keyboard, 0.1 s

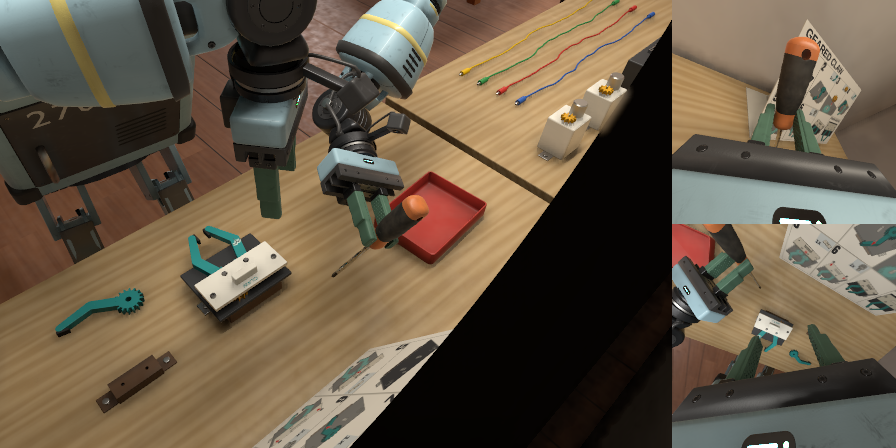R -54 379 408, 0 100 0, -14 0 -99, 65. L 66 511 449, 23 22 -95, -83 -47 -31, 26. Base. Camera 688, 1 74 68, 100 -2 0

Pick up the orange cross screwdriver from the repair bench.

R> d2 w3 e3 x4 L> a9 r1 s2 k1 e3 l2 x26
